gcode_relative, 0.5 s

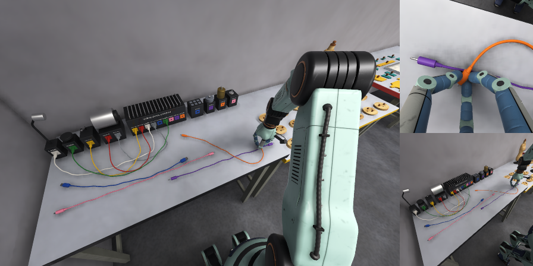R 399 -299 24, 0 0 -100, 24 97 0, 11, tips 0 -16 147, 10 7 147, -11 7 148. Base. Camera 47 181 681, 62 -24 -75, -37 -93 0

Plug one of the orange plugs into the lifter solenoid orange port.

G91 G1 X0.0 Y0.0 Z0.0 A0.0 B0.0 C0.0 S25.0
M100 (thumb) 0.0 -20.5 3.2
M100 (index) 4.4 5.8 1.0
M100 (middle) -4.7 4.5 1.2
